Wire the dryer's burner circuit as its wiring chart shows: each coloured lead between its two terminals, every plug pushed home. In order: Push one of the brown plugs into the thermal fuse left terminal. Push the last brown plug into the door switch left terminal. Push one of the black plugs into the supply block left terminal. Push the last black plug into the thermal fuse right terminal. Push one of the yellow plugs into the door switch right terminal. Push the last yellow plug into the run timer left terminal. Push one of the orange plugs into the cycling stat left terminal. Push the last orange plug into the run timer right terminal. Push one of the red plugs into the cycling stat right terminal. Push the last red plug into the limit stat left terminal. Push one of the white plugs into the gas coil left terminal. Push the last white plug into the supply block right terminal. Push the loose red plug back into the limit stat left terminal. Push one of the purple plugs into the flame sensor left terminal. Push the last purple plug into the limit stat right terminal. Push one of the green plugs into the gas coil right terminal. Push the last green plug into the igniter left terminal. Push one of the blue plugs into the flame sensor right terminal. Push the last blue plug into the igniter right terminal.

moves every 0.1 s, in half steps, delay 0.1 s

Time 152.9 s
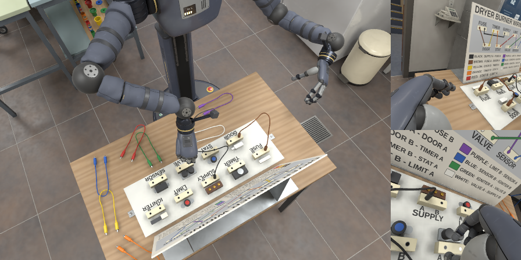C563 R483764357489599508506509401009t515530624i515564625m506543574r490540566l479539560e415676382 L593749420424559473473509596096t515512623i521394624m504394625r487393622l472396602e582744520

R500520527494514529500
R501520526494514529500
R501522526497512530500
R501522526497512530500
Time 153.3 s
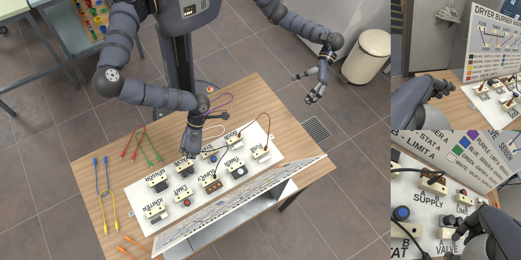C563 R482769364466594507493505400009t515530624i515564625m506543574r490540566l479539560e430679380 L593749420424559473473509596096t515512623i521394624m504394625r487393622l472396602e582744520

R500522524496514529500e569516500
R499524516496510520500
R499526507497506512500
R497526504499504507500
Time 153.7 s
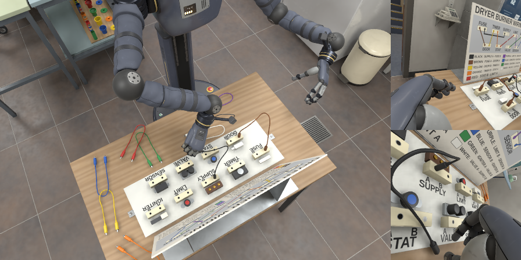C563 R482773366454589507486501401009t515530624i515564625m506543574r490540566l479539560e441683381 L594749420424559473473509596096t515512623i521394624m504394625r487393622l472396602e582743520

R498522501500502504500
R500516500500502504500
R501510502
R501504502499500503500
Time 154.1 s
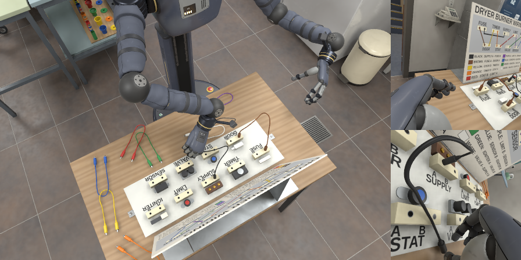C563 R482777367452587508484500401009t515530624i515564625m506543574r490540566l479539560e444686381 L593749419424559473473509596096t515512623i521394624m504394625r487393622l472396602e582743520

R500502500
hold
hold
R503506501
R507510501
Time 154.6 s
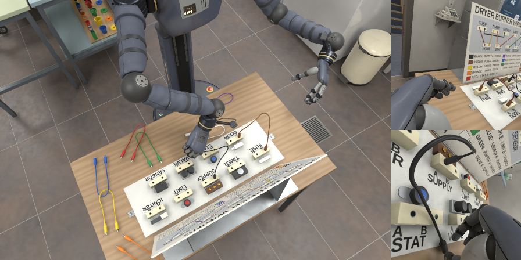C563 R482777367451587508485500401009t515530624i515564625m506543574r490540566l479539560e445687381 L593749420424559473473509596096t515512623i521394624m504394625r487393622l472396602e582743520

R510512502
R509510500
R505510502
R503508501
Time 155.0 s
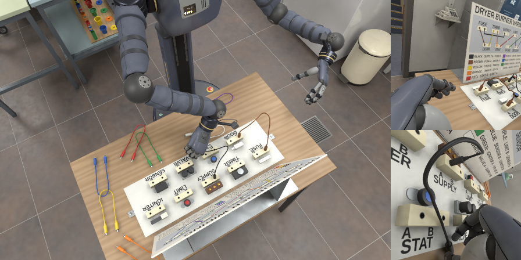C563 R484780367451587508485500401009t515530624i515564625m506543574r490540566l479539560e447689382 L594749420424559473473509596096t515512623i521394624m504394625r487393622l472396602e582743520

R500508500
hold
hold
Rt500504500i501496500
Ri501495500
